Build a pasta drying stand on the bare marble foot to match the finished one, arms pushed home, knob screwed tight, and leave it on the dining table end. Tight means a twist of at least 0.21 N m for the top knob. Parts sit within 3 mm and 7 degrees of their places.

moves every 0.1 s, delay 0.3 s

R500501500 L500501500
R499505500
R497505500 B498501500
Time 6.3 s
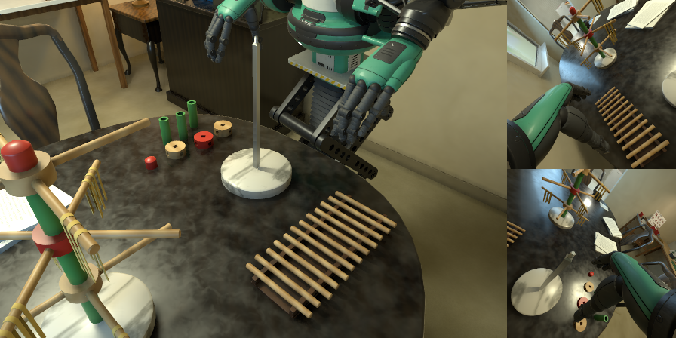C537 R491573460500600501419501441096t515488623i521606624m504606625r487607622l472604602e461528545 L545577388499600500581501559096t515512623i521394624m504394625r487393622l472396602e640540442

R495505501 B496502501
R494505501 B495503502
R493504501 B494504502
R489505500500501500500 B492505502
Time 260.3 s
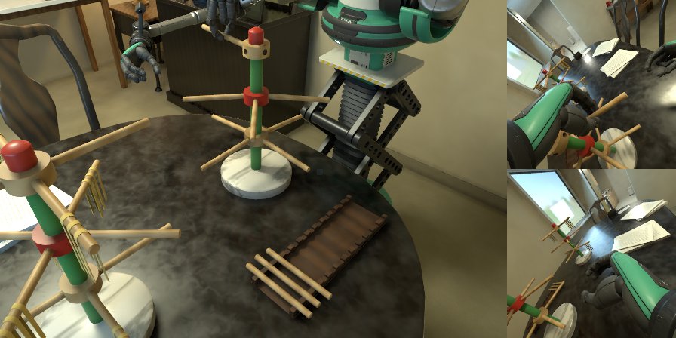C537 R428599489569525432430500429030t515524624i524569626m506569625r490540567l479539559e478583590 L480566468489599491577514562008t515466624i524443625m507444626r489457556l478459551e577524439

L503505497
L503505497
hold
hold
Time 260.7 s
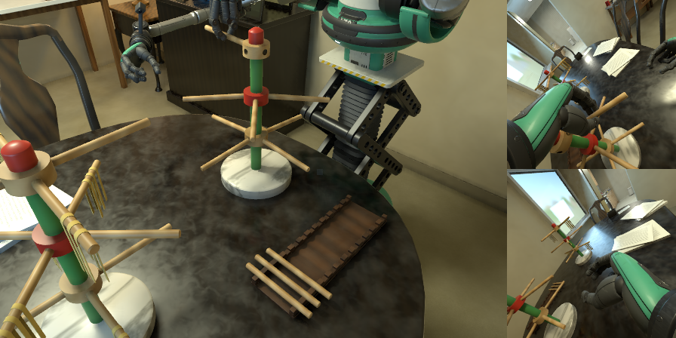C537 R428599489569525432430500429030t515524624i524569626m506569625r490540567l479539559e478583590 L482565467490599489578515561008t515466624i524443625m507444626r489457556l478459551e579523439

hold
L502505497500498500500
L503505494500497500500
L504504493500497500500
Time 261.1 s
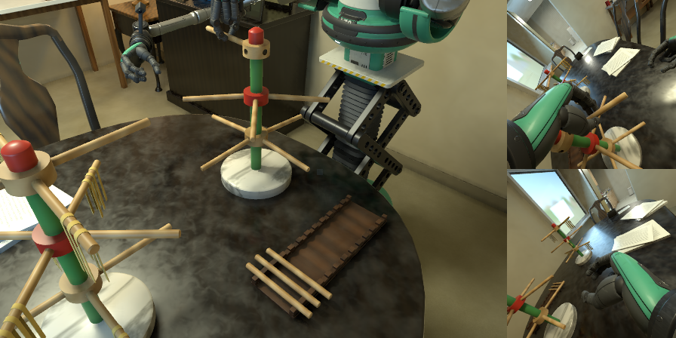C537 R428599489569525432430500429030t515524624i524569626m506569625r490540567l479539559e478583590 L483565466490599489578515561008t515466624i524443625m507444626r489457556l478459551e579524438

L503504494
L503505495500499500500
L503505497
L502505498
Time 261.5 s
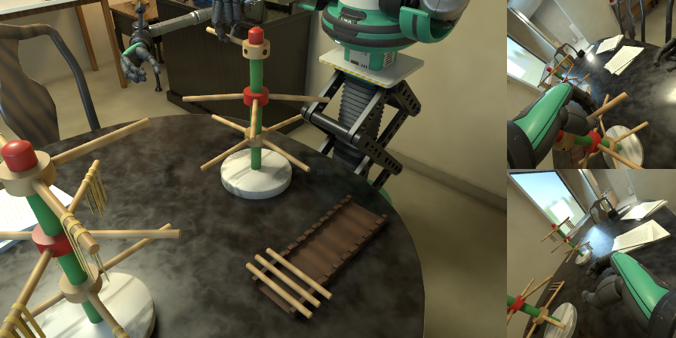C537 R428599489569525432430500429030t515524624i524569626m506569625r490540567l479539559e478583590 L484565464490599489576515564008t515466624i524443625m507444626r489457556l478459551e580524437

hold
hold
hold
L501504500t500496499i499502500m500503499
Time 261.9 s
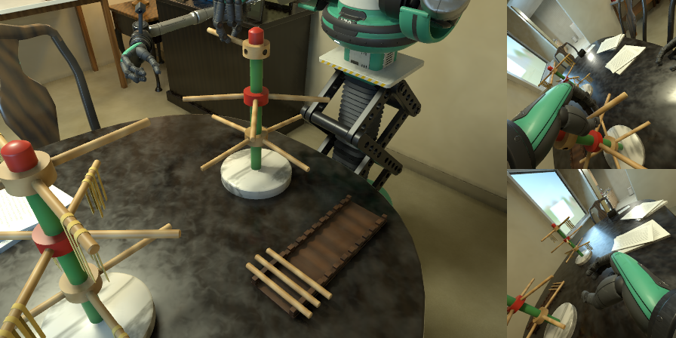C537 R428599489569525432430500429030t515524624i524569626m506569625r490540567l479539559e478583590 L485565463490599489575515564008t516466624i524443625m507444626r489457556l478459551e581524437

L501503500t499500500i500501500m500501500
Lt500501500i500499500m500499500
Lt500501500i500498500m500498500
Lt500502500i500497500m500497500
Lt500503500i500497500m500497500
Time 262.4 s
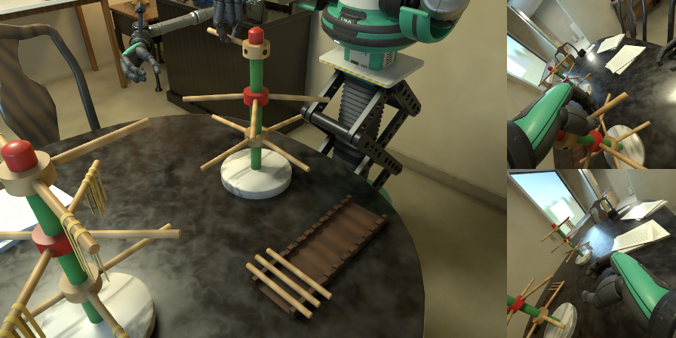C537 R428599489569525432430500429030t515524624i524569626m506569625r490540567l479539559e478583590 L485565463490599489575514564009t516467625i524443626m507443626r489457556l478459551e581524437

Lt500507500i500492500m500491500r500501502l500501503
Lt500505500r500502506
Lr500501505l501502506
Lm499498500l501500504
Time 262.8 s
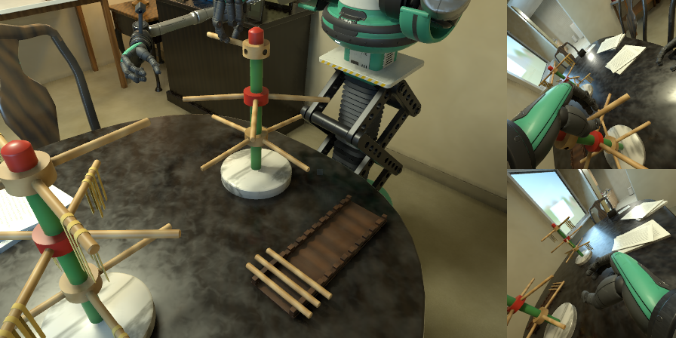C537 R428599489569525432430500429030t515524624i524569626m506569625r490540567l479539559e478583590 L485565462490599489575515564016t516470625i524439626m507440626r489457556l478459551e581524437

L501505501r500500502
Lm500500499r500500502l500500502
hold
L500504500t500499500r500500502
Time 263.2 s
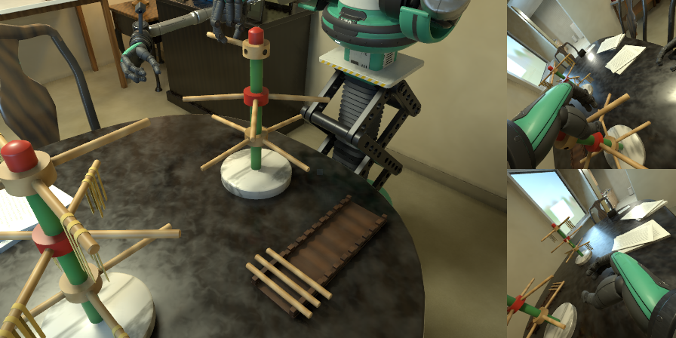C537 R428599489569525432430500429030t515524624i524569626m506569625r490540567l479539559e478583590 L485565462490599489575515564027t515474625i524433626m506432626r490459562l478460557e581524437

L500500500l501500501
L501492502r500500502
L502484502t499495499i500505499m500505500r500501502l501501501
L503479501500499500500e504489505
L503480493499499501500t500498500i500502500m499500500
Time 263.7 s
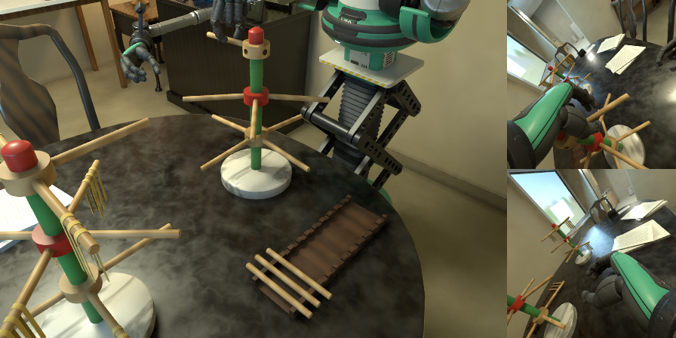C537 R428599489569525432430500429030t515524624i524569626m506569625r490540567l479539559e478583590 L485564463490599489575514564026t516474625i524433626m507433625r490459564l478460558e581524437

L502486479499498502500t501495499i499502499m500500499r500500499l500500499
L501495464499498503500t500500501i500501500m500501500r501500500l500499500
L501506452499498503500t500499500i500501500
L501514445498498502500t500496499i500503500m500503500r500500498l500500499e518512484
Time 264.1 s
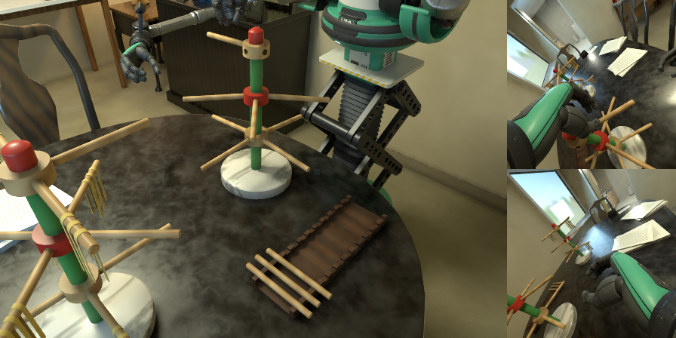C537 R428599489569525432430500429030t515524624i524569626m506569625r490540567l479539559e478583590 L486555462490599488575515565018t515470624i524437625m506436625r490460566l479461560e583520438

L501519444t500499500i500499500m499500500r499500500l500501500e517513485
L501522446499499502500t500501500i500499500m500500501e518515485
L502525447499499502500r500500501l500500501e516517486
L503529447499499502500e513519487
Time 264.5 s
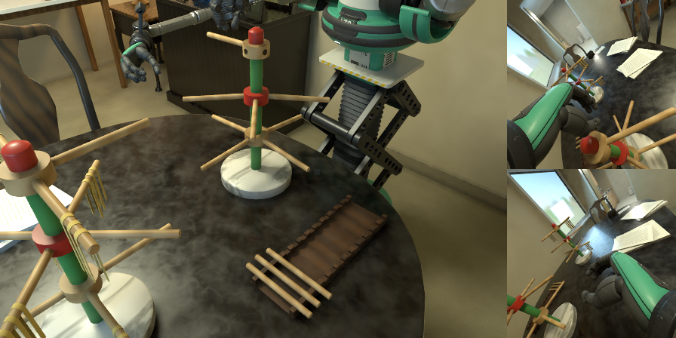C537 R428599489569525432430500429030t515524624i524569626m506569625r490540567l479539559e478583590 L486554443487598486572519567014t515468624i524439625m506438625r491460566l479461559e589524432

L504531449499499502500m500500499e514519488
L507533451499499502500e513516490
L509536454499499501500
L511539456498499501500
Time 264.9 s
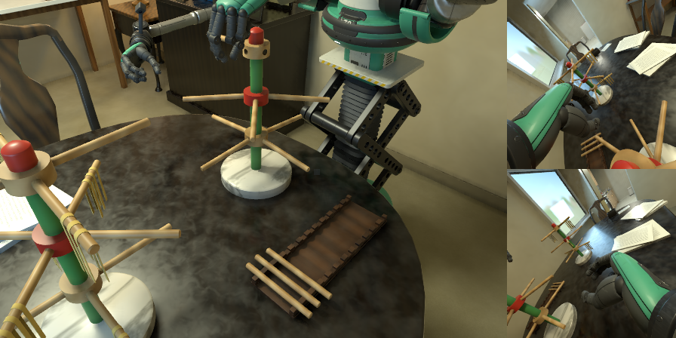C537 R428599489569525432430500429030t515524624i524569626m506569625r490540567l479539559e478583590 L486562420485598485571521567016t515468624i524438625m506437626r490460566l478461560e596531427

L513543459499499502500
L515546462499499502500
L517548466e515518494
L519549471e514517495
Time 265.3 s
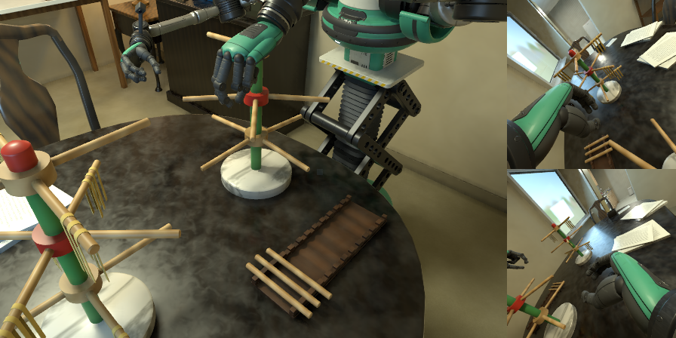C537 R428599489569525432430500429030t515524624i524569626m506569625r490540567l479539559e478583590 L490576400484597483570523568016t515468624i524438625m506437625r490460566l478461560e601538423

L520550474499499501500e514517496
L521553476e513520496
L522553478e512519497
L524555481e513519498
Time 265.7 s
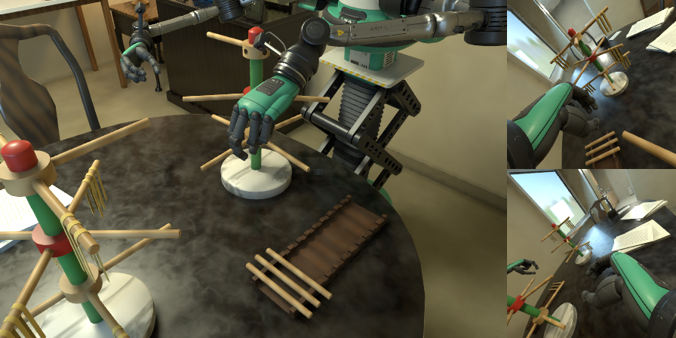C537 R428599489569525432430500429030t515524624i524569626m506569625r490540567l479539559e478583590 L496594385483597482569525568016t515468624i524438625m506437625r490460566l478461560e607546420

L523553483500500501500e511517499
L523553486
L521548488
L518541490
